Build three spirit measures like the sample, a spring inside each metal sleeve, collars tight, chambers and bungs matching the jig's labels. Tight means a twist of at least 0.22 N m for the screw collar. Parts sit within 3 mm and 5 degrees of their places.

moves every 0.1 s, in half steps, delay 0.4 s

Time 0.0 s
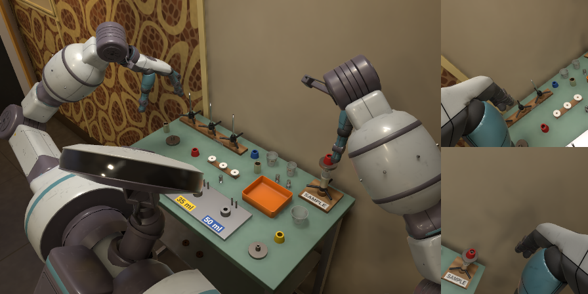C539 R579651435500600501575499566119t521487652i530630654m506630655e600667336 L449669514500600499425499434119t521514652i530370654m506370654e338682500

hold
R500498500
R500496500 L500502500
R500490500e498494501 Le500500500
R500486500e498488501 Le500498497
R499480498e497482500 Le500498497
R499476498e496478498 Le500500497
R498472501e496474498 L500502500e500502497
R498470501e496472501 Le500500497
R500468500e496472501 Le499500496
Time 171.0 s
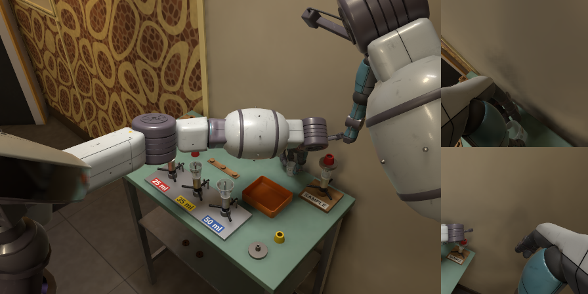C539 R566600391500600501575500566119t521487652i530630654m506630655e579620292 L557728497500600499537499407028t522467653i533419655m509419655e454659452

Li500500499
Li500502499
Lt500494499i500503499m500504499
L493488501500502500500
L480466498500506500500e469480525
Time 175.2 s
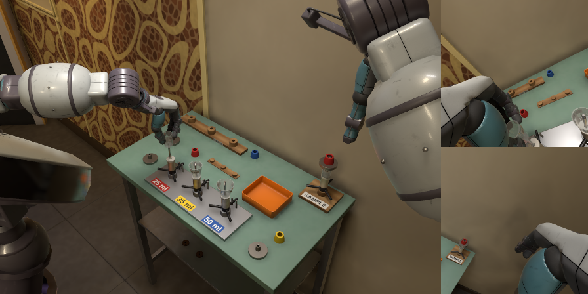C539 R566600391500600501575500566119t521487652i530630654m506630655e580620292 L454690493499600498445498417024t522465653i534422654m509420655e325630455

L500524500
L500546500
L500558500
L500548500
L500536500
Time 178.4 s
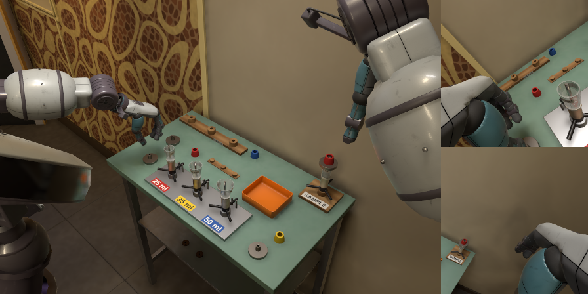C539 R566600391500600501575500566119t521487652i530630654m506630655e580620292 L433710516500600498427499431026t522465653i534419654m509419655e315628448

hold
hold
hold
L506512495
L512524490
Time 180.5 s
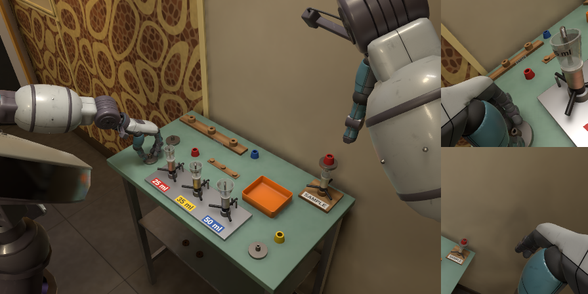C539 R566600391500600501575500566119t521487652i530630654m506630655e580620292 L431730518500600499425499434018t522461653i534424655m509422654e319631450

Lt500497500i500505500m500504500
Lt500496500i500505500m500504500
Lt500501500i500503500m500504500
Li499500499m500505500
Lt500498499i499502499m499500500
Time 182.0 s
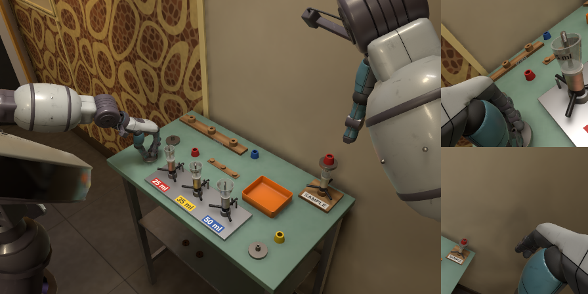C539 R566600391500600500575500566119t521487652i530630654m506630655e580620292 L431727518500600499425499434003t521455653i534434655m509431654e318631450

L538402461498488501500
L547412451498484501500
L560430438498482501500i500504499m500504499
L566448432500480500500t501494498
L565472434501480502500
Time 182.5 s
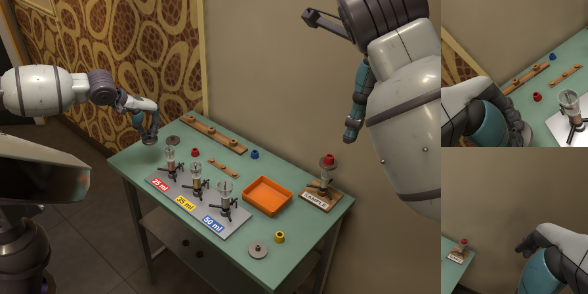C539 R566600391500600500575500566119t521487652i530630654m506630655e579620292 L435701513501600499428500430003t521455653i533434655m509431654e314626447

L555492444501482502500
L539508460498488501500
L524516475498494501500
L510514490
hold
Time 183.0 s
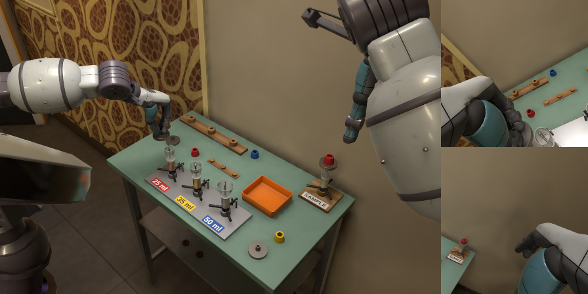C539 R566600391500600500575500566119t521487652i530630654m506630655e579620292 L450688498500600499441499420001t522454653i534435655m509431655e319628451

hold
L502498499
hold
L502502499502500496500
L497506497507498489500
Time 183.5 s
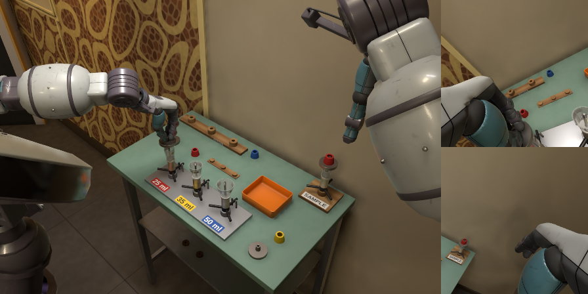C539 R566600391500600500575500566119t521487652i530630654m506630655e580620292 L454690493500600498444498417000t522454653i534435655m509431655e324631454

L496508495508500488500
L496510495
L500512497
L502514499
L501512502
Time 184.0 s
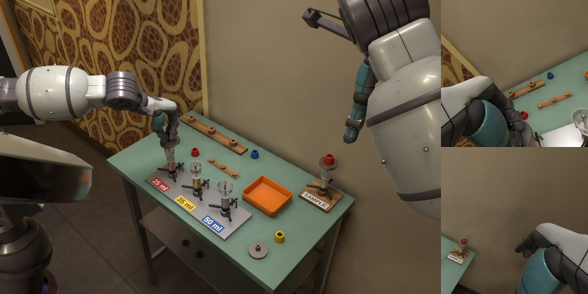C539 R566600391500600500575500566119t521487652i530630654m506630655e580620292 L454691493504600501445503417000t522454653i534435655m509432655e323631454

L500512500
L500508500t500494499m500505498
L499504498
hold
L500502500
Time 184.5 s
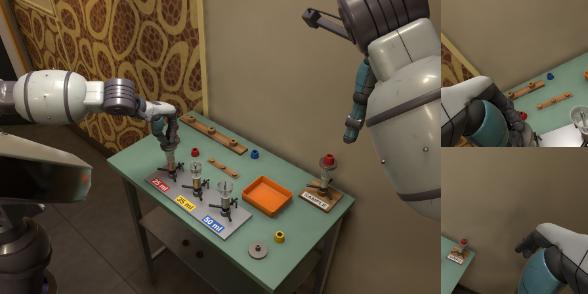C539 R566600391500600500575500566119t521487652i530630654m506630655e580620292 L454694493506600502444505417000t522454653i534435655m509432655e321630452

hold
L501502502500504500500
L500502500500522500500
L497502500500544500500
L496502501500558500500
L495502504500564500500i499503499m500502499
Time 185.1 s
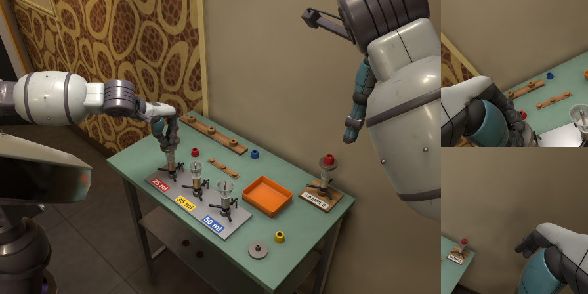C539 R566600391500600501575500566119t521487652i530630654m506630655e579620292 L454694493506600502444505417000t522454653i534436655m509432655e321630452

L497502503499564498500
L497502503499564498500
L498502504499564498500
L498500504499564498500
L498500504499564498500
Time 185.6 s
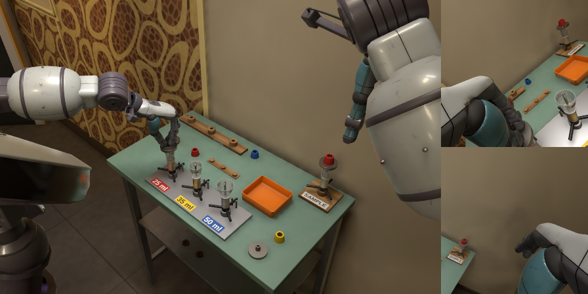C539 R566600391500600501575500566119t521487652i530630654m506630655e580620292 L454694492506600500415505447000t523454654i534435655m509432655e318628450

L500500503500570500500
L501500504498578501500e555524538
L501500504498584501500
L502500506498598501500
L504502505498610501500
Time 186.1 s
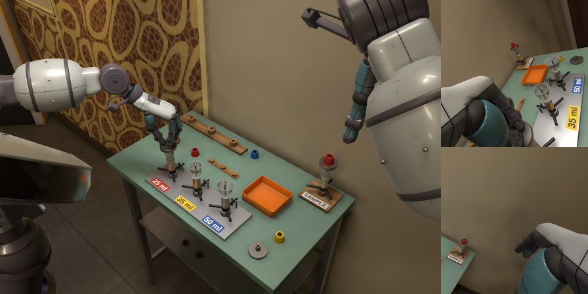C539 R566600391500600501575500566119t521487652i530630654m506630655e580620292 L453694493506600497400506499000t523454654i534435655m509432655e320630452

L505500506498616501500e629540559
L507500505500618503500e634532553
L508500504499618506500e635524544
L507500502499612506500e625518535
L506500501499590506500
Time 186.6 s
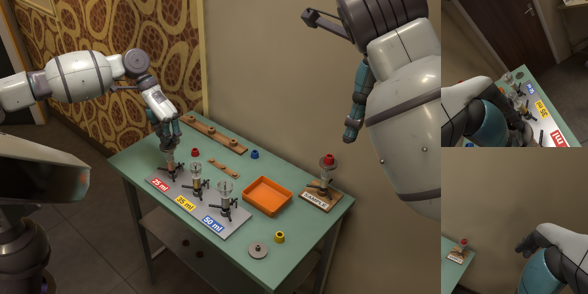C539 R566600391500600500575500566119t521487652i530630654m506630655e579620292 L453694494504600494431507572000t523454654i534435655m509432655e338638462

L504500499501564504500e564494515
L502500499501550504500e544462513
L500500500503548503500e537434513
L502500499501548502500e536426512
L503500500501548502500t499503499i500495500m500494500e532430507
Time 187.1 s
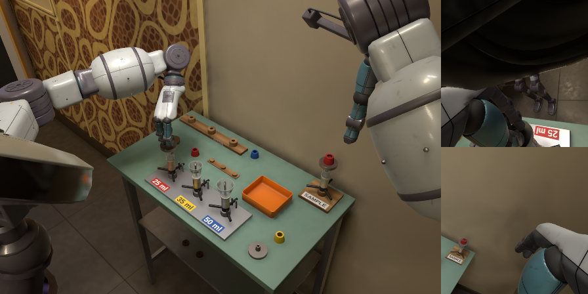C539 R566600391500600500575500566119t521487652i530630654m506630655e580620292 L454694495498600493513507599000t523454654i534435655m509432655e366643471

L503500500501544502500t498519500i501481501m500479501e529436504
Lt499526501i500470500m501472501
L500498500500504500500t499526500i500472500m500479500
L499500498500488500500i499482499m500486499
L500500500502480499500
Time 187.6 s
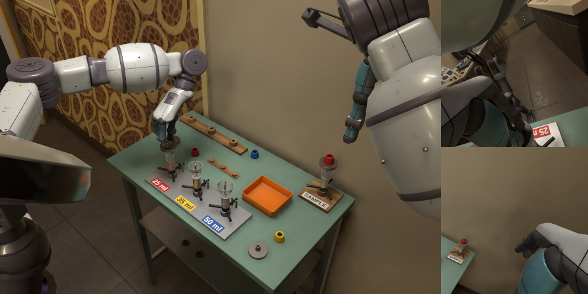C539 R566600391500600501575500566119t521487652i530630654m506630655e579620292 L454694495495600496552506585004t523455653i534432655m509430654e375629474

L500500500502468499500
L498500501502454499500e471500496
L497500500500428497500
L497500500500402497500e423504486
L494500499500388497500
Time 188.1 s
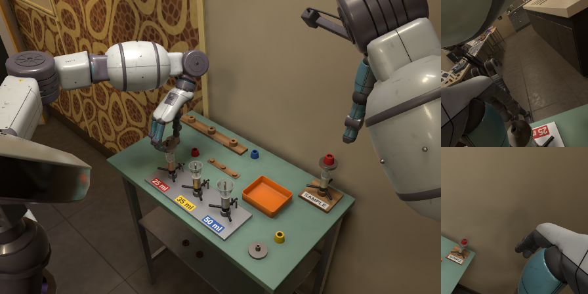C539 R566600391500600501575500566119t521487652i530630654m506630655e579620292 L454694494495600496550506586063t521484653i534400655m509401654e376625474

L494498499500384497500
L493498498500384497500e375504458
L496498495500384497500
L499498496502388496500
L499498496502394496500
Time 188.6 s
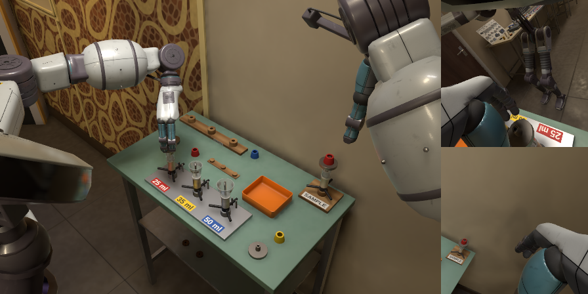C539 R566600391500600501575500566119t521487652i530630654m506630655e580620292 L454694494498600496478503597064t521484653i534400655m509400654e362626471

L497498497502404496500
L499500498502416496500
L500500497502424496500
L500500497500428497500
L500500497502430499500
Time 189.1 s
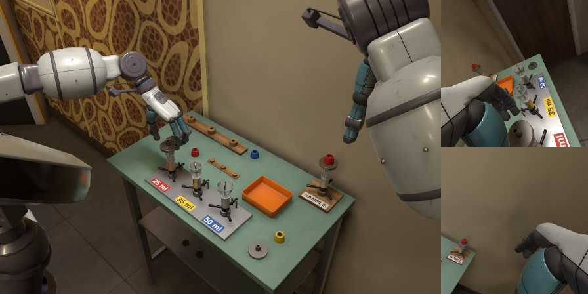C539 R566600391500600501575500566119t521487652i530630654m506630655e580620292 L454694494500600497407501538064t521484653i534400655m509400654e334628461

L502500499502432499500
L502502499502432499500
L502504499503432500500
L502506499501432502500
L503508500503430500500
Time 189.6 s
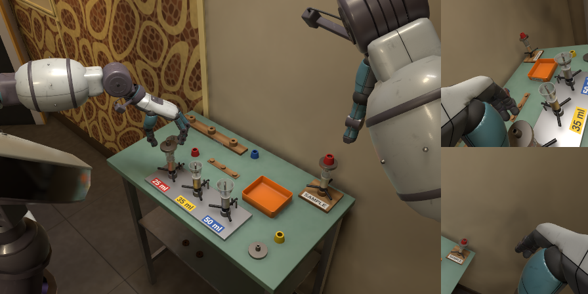C539 R566600391500600501575500566119t521487652i530630654m506630655e580620292 L454694493501600498403501474064t521484653i534400655m509400654e321629453

L503508500501424502500
L503508500501416502500e551494536
L503510500501408502500e571488545
L503510500503398503500e594486554
L500512500501388504500e615490561
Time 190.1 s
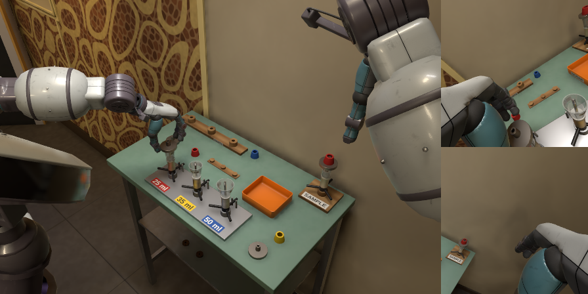C539 R566600391500600500575500566119t521487652i530630654m506630655e580620292 L454696493502600499435500424064t521484653i534400655m509400654e322629453

L501512502499384506500e627492559
L501510502499394506500e620498548
L503504500499416506500e596498535
L500504497499442506500
hold
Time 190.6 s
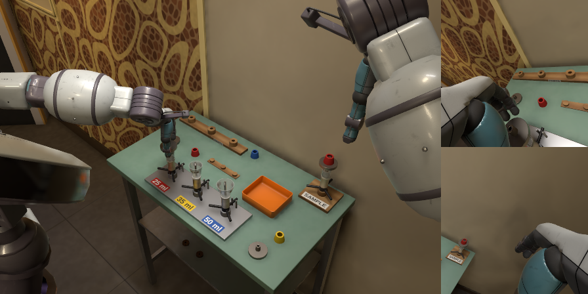C539 R566600391500600500575500566119t521487652i530630654m506630655e579620292 L454699493503600499516499401064t521484653i534400655m509400654e339627463

hold
L499498498500500503500
hold
L500500500
hold
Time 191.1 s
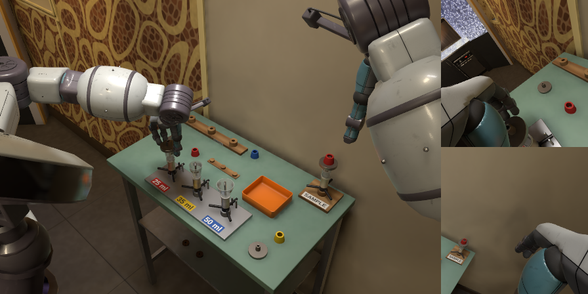C539 R566600391500600500575500566119t521487652i530630654m506630655e580620292 L454700494501600499564499424064t521484653i534400655m509400654e359627470

L496500501498498501500t500497500i500502500m500501500
Lt500494500i500505500m500505500
Lt500494500i500505500
Lt500495500i500506500m500505500
Lt500496500i500506500m500505500
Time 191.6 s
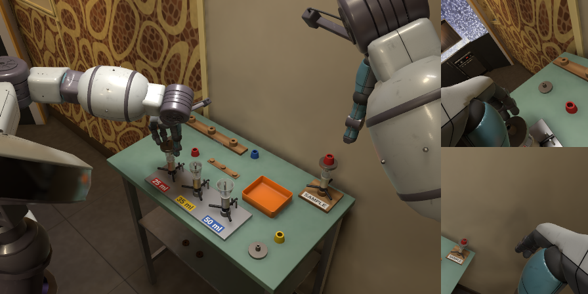C539 R566600391500600501575500566119t521487652i530630654m506630655e580620292 L454700493500600499564500424064t521484653i534400655m509400654e359627471

Lm500505500
Lm500501500
Lt501485498i499506499m500505499
L500500500500502500500t502475495i498511498m499509497
L500500500500518500500t502475495m499510497
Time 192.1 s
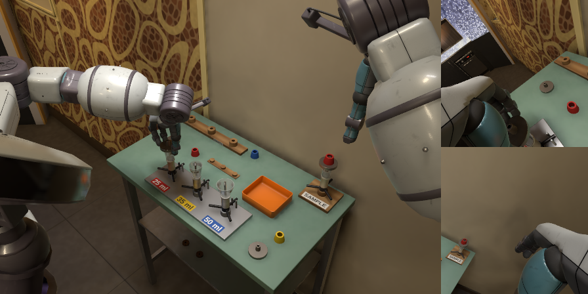C539 R566600391500600501575500566119t521487652i530630654m506630655e580620292 L454700493499600499565499424051t521478653i534408655m509407655e359627471

L500500500500538500500t502477495i499513497m499512496
L500500500500568500500t501481496m500511497
L500500500500590497500t501482497i499511498m500510498e407498466
L499498498500604497500t501483497i499510498m500508498
L499498498499608496500t501483497i499509498
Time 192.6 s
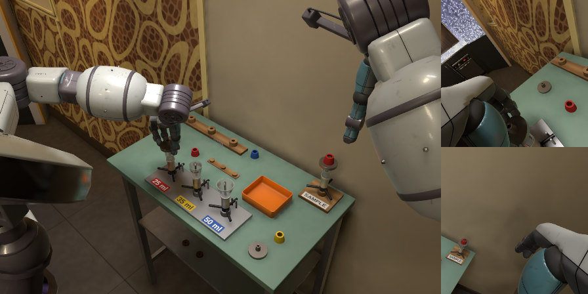C539 R566600391500600501575500566119t521487652i530630654m506630655e580620292 L454700493499600499559499419047t522476653i533408655m508408654e358627470

L499500498499606496500t501485498i499508499m500507499
L499498498499600496500t500486498m500506499
L499498498499592496500i499507499
L497498500499584496500t500487498
L497498500499578496500t500488498i499507499m500505499
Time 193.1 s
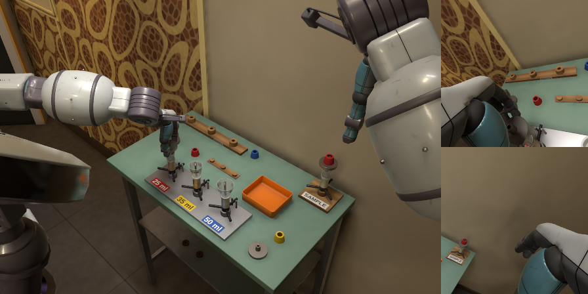C539 R566600391500600501575500566119t521487652i530630654m506630655e579620292 L454700493498600499482498402048t522477653i534409654m509409654e338627462

L497498500497574497500t500489498
L498498501497572497500i499506499
L500498500497570497500
L500498500499568498500
L500498500497568500500t500488498i500507499
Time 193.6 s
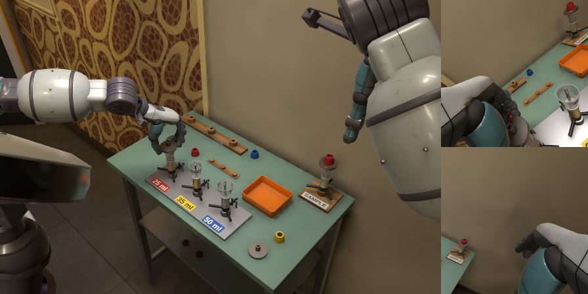C539 R566600391500600501575500566119t521487652i530630654m506630655e579620292 L454699493499600500419499441048t521477653i534409655m509408654e322629453

L498498501497570500500t500487498m500506499
L498498501497574500500e540492529
L500498500498580501500i499507499
L501496502498588501500
L501498502498598501500
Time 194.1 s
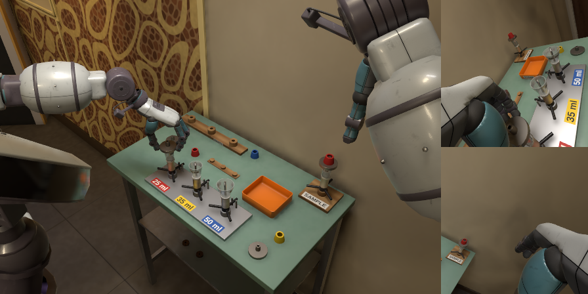C539 R566600391500600501575500566119t521487652i530630654m506630655e579620292 L454699493500600500400500497048t521477653i534409655m509408654e323629454

L501500502498604504500t500489499i499506499m500505499e596494548
L501500502498606504500
L503498503498608504500
L503498500500608503500t500489498e609492537
L503498500501608504500t500490498m500504499
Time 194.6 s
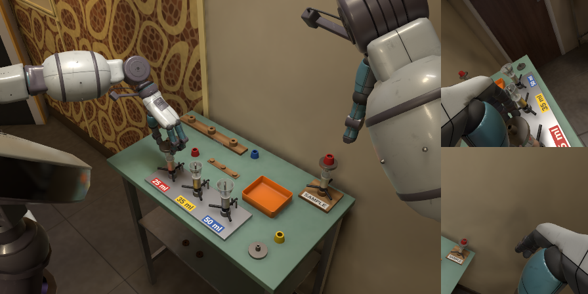C539 R566600391500600500575500566119t521487652i530630654m506630655e579620292 L453699493501600500425501566048t521477653i534409655m509408655e336628462

L502498499501608504500i499505499
L502500499499602506500t500494499i500503499m500503499e579494517
L502498499501586504500t500498500i500501500m500501500
L503498500501562504500t500500501i500499500m500499500
L500498500501534504500t500501500
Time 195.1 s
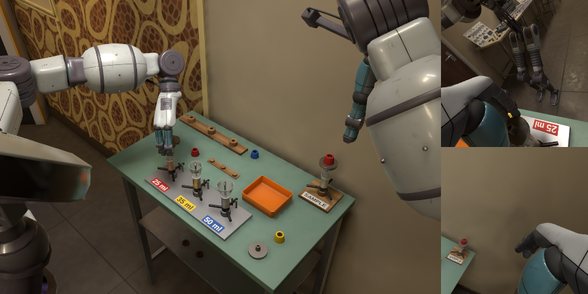C539 R566600391500600500575500566119t521487652i530630654m506630655e579619292 L454699494501600499508500600049t521477653i534409655m509408655e361627471

Li500499500m500499500
L499498498501502502500t500501500i500499500m500499500
Lt500504500i500496500m500496500
Lt500507500i500492500m500493500
Lt500505500
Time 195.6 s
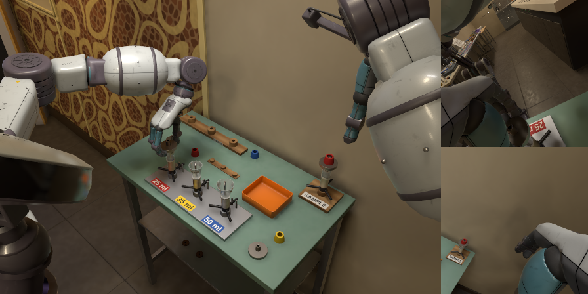C539 R566600391500600501575500566119t521487652i530630654m506630655e580620292 L454699494500600499559501580052t521479654i534408655m509407655e374626474

L500500500500486500500t500502500i500496500
L500502500500464500500e485498497
L498502501500436500500
L498500501500412500500
L496500501499398498500e424504483
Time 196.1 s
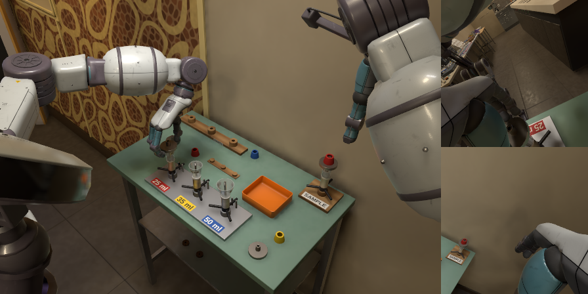C539 R566600391500600501575500566119t521487652i530630654m506630655e580620292 L454699494499600499559501581065t521485654i534400655m509400655e374626474

L496500501500394497500
L497498500500392497500
L499500498500392497500
L499500498500392497500e393500459
L499498498502394496500
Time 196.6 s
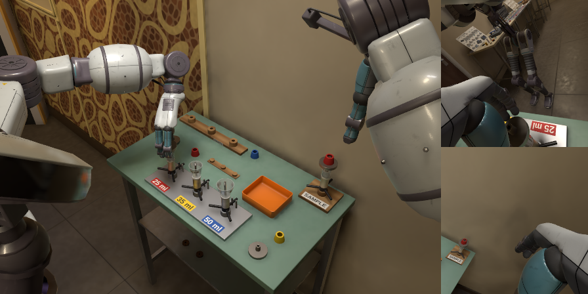C539 R566600391500600501575500566119t521487652i530630654m506630655e579620292 L454699494498600500497500600065t521485654i534400655m509400655e364627472

L499498498501398494500
L497498497501404494500
L499500498502412496500
L502500499502420496500
L502500499500426497500
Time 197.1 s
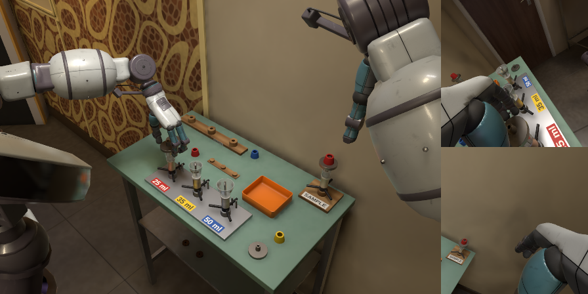C539 R566600391500600501575500566119t521487652i530630654m506630655e579620292 L454699493497600500418498557065t521485654i534400655m509400655e340627464

L502500499500428497500
L502500499502430499500
L500500500502432499500
L500500500502432499500
L500500500502428499500
